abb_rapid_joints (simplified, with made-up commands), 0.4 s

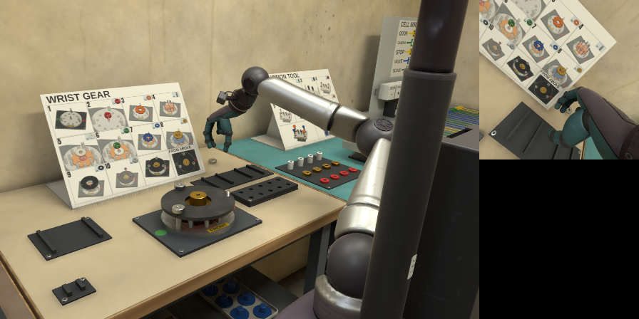R joints 62 64 100 73 -73 70 10, 640 -156 957, 0 0 -100, 99 12 0, 41, tips 15 19 124, 24 74 125, 6 75 125, -10 40 66, -22 39 60. Torso joints 499. Base. Camera -242 604 1338, 68 -65 -34, -68 -73 5
MoveAbsJ [62.4,63.6,99.7,73.1,-72.7,69.6,9.8], v10, fine, tool0;
g_MoveTo 40.7;
Set_thumb [15.4,18.7,124.2];
Set_index [23.5,74.3,125.3];
Set_middle [6.2,74.6,125.2];
Set_ring [-10.0,40.4,65.8];
Set_little [-21.6,38.9,59.7];
Set_torso [498.6];
Set_base [0.0,0.0,0.0];

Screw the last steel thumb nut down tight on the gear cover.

MoveAbsJ [47.9,67.3,94.0,44.5,-75.3,71.5,-2.3], v300, fine, tool0;
g_MoveTo 40.4;
Set_thumb [15.0,18.3,124.2];
Set_index [23.2,74.3,125.3];
Set_ring [-10.0,40.5,65.7];
Set_little [-21.3,38.9,59.8];
Set_base [0.0,0.2,0.0];
